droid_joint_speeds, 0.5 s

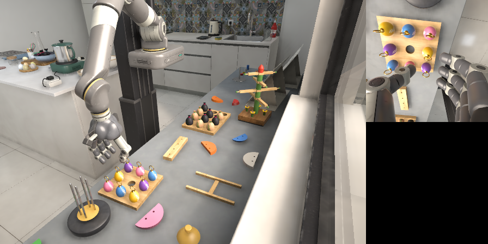R joints 72 57 1 83 -14 53 88, 252 -567 932, -1 11 -99, -100 -10 0, 46, tips 0 -35 176, 30 33 178, 0 34 178, -30 33 178. Torso joints 922. Base. Camera 840 -1044 1451, -45 76 -48, 87 49 -3

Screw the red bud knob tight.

[-0.01, 0.19, -0.02, -0.09, 0.05, -0.13, 0.02, 0.70, 0.000, 0.000, 0.000, 0.000, 0.000, 0.000, 0.000, 0.000, 0.000, 0.000, 0.000, 0.000, 0.000, 0.000, 0.000, 0.000]
